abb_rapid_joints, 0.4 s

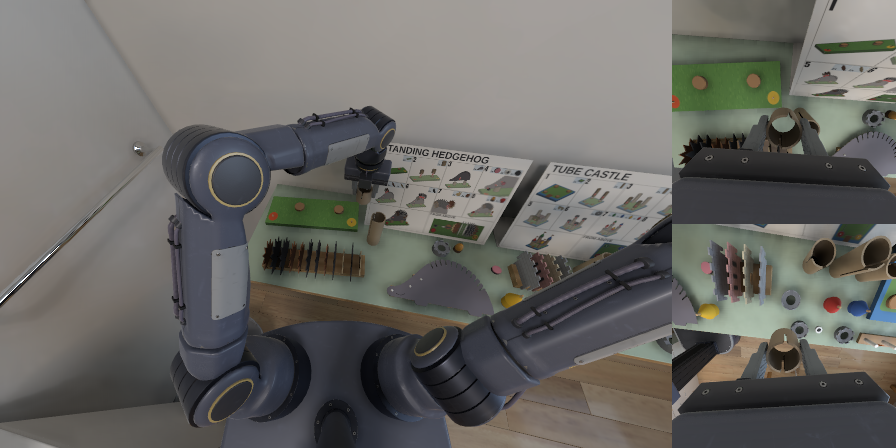R joints 48 24 -38 59 12 81 -82, 201 -712 211, 0 0 -100, 2 -100 0, 44. L joints -40 46 -1 72 -21 67 34, 500 -86 206, 17 -3 -99, -22 -98 -1, 44. Torso joints 480. Base. Head 0 54. Camera 45 -4 683, 58 0 -81, 0 -100 0
T_ROB_R: MoveAbsJ [48.4,24.3,-38.2,59.3,12.0,80.8,-82.3], vmax, fine, tool0;
T_ROB_R: g_MoveTo 44.1;
T_ROB_L: MoveAbsJ [-39.7,45.9,-0.6,72.2,-21.4,67.2,34.1], vmax, fine, tool0;
T_ROB_L: g_MoveTo 44.1;
Set_torso [480.0];
Set_base [0.0,0.0,0.0];
Set_head [-0.1,54.5];

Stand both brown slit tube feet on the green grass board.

T_ROB_R: MoveAbsJ [48.4,24.4,-38.2,59.2,12.1,80.8,-82.3], vmax, fine, tool0;
T_ROB_R: g_MoveTo 41.7;
T_ROB_L: MoveAbsJ [-27.6,43.7,4.1,76.6,-22.8,63.2,7.5], vmax, fine, tool0;
T_ROB_L: g_MoveTo 41.7;
Set_head [-0.2,54.4];
